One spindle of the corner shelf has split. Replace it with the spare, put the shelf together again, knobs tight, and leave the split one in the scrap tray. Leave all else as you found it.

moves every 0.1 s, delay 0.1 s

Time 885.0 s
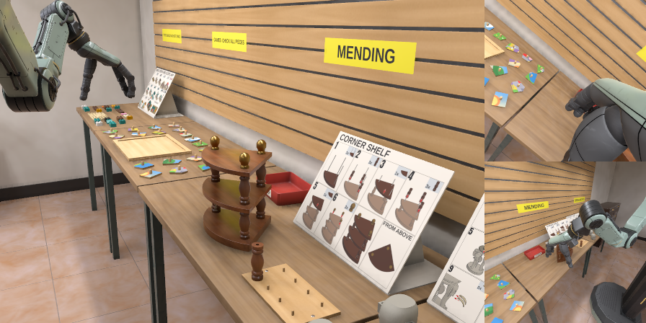C517 R393557613500600500586500551115t519487648i527625649m505626650r484626645e377541518

hold
R501500500
R502500499 B500500501
B500500502
B501500504
R501500499500501500500 B501500505
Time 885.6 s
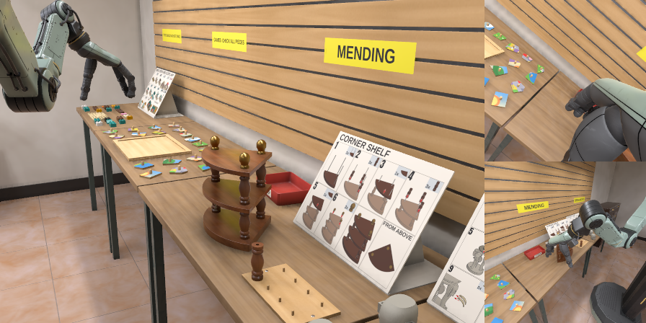C517 R393557613500600500586500551115t519487648i527625649m505626650r484626645e378541518

R503500499 B501500506
R505500498500501500500 B501500506
R506500498500501500500 B502500507
R507500498500501500500 B502500509
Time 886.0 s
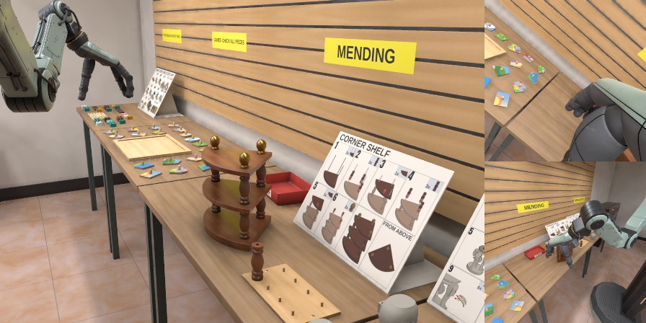C517 R391557613500600500586500552115t519487648i527625649m505626650r484626645e377541518

R507500498500501500500 B502500510
R508500497500502500500 B502500510
R510499496500502500500 B502500511
R511499496500502500500 B502500512
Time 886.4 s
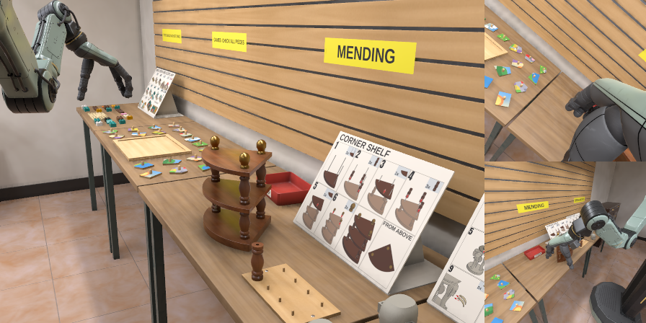C517 R390558613500600500585500552115t519487648i527625649m505626650r484626645e377542519

R512500497500503500500 B503500513
R513500497500503500500 B503500514
R513500496500502500500 B503500515
R514500496500502500500 B503500516
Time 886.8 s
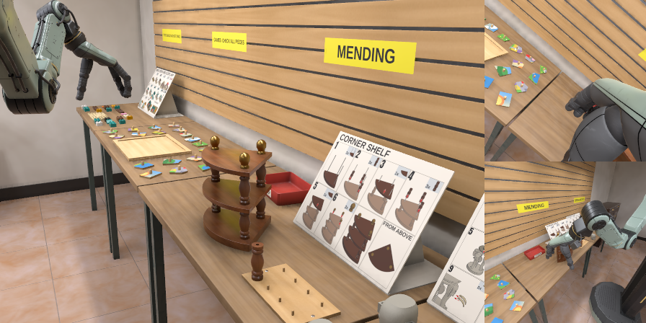C517 R390557613500600500585500552115t519487648i527625649m505626650r484626645e377543519

R516500495500503500500 B503500517
R517500495500504499500 B504500517
R518500495500504499500 B504500518
R519500495499503500500 B504500519
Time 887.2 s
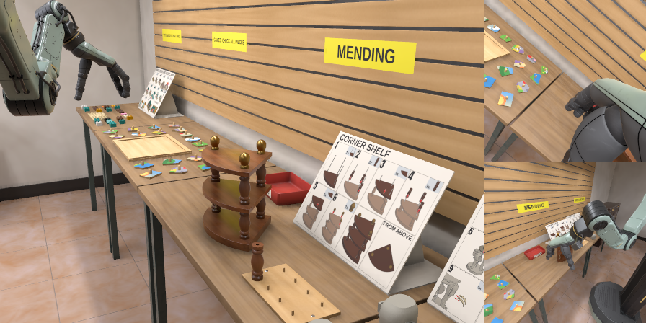C517 R389557613500600501585500553115t519487648i527625649m505626650r484626645e377544520

R519500495499503500500 B504500520
R520499494500504500500 B504500520
R521500494500504500500 B504500520
R521500494500504500500 B504500521
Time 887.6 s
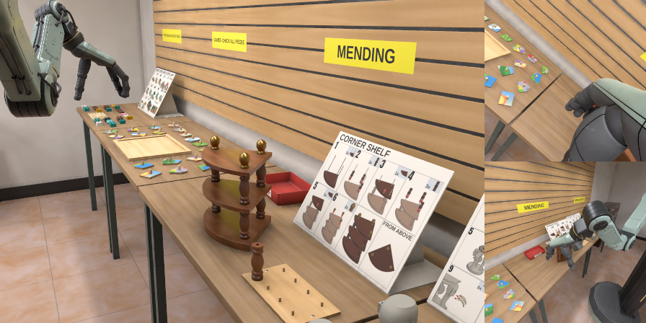C517 R388557613500600500584500554115t519487648i527625649m505626650r484626645e377545521

R522500494500505500500 B504500522
R522500494500505500500 B505500522
R523500494500504499500 B505500523
R524500494500504499500 B505500523
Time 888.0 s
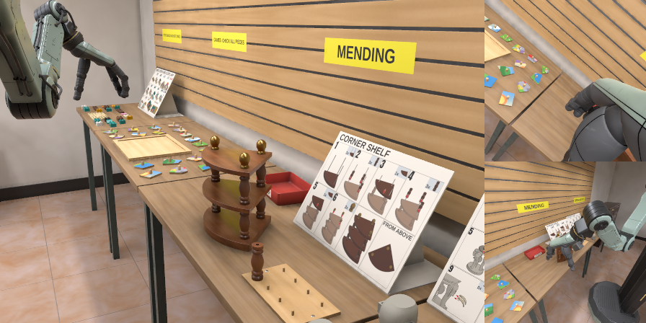C517 R388557613499600500585500553115t519487648i527625649m505626650r484626645e377546522

R524500493500505500500 B504500523
R524500493500505500500 B504500524
R525500493500504500500 B505500524
R525499493500504500500 B505500524
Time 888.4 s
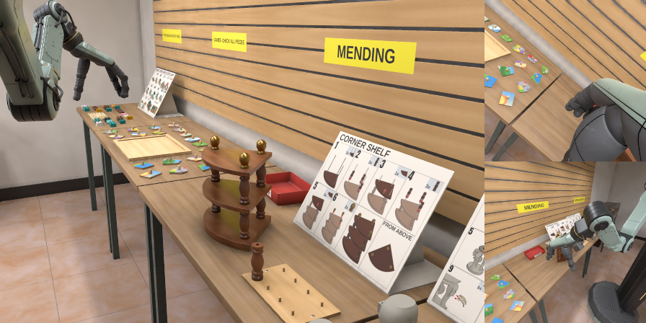C517 R387558613500600501584500554115t519487648i527625649m505626650r484626645e377547522

R527500494499505500500 B505500524
R526500494499505499500 B505500525
R526500493500505499500 B505500525
R526500492500505500500 B505500524
